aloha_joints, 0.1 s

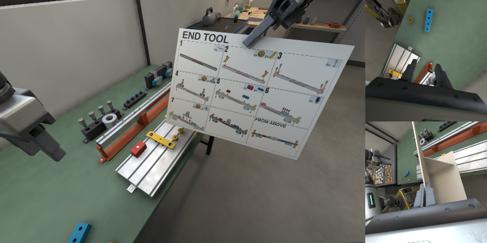R joints 116 47 -106 62 -32 93 -32, 509 -233 384, -8 70 -71, 77 -41 -49, 3. L joints 120 66 -100 134 -70 96 49, 299 236 270, 0 3 -100, 32 95 3, 46. Torso joints 450. Base. Head -7 46. Camera 120 -10 504, 69 -8 -72, -12 -99 0
[2.093, 1.153, -1.743, 2.333, -1.220, 1.680, 0.850, 0.42, 2.021, 0.825, -1.842, 1.091, -0.566, 1.616, -0.567, 0.02, 0.450, 0.000, 0.000, 0.000, -0.122, 0.800]

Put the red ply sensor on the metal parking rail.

[2.093, 1.153, -1.743, 2.334, -1.220, 1.681, 0.850, 0.42, 2.021, 0.822, -1.841, 1.087, -0.563, 1.618, -0.563, 0.00, 0.450, 0.000, 0.000, 0.107, -0.121, 0.800]
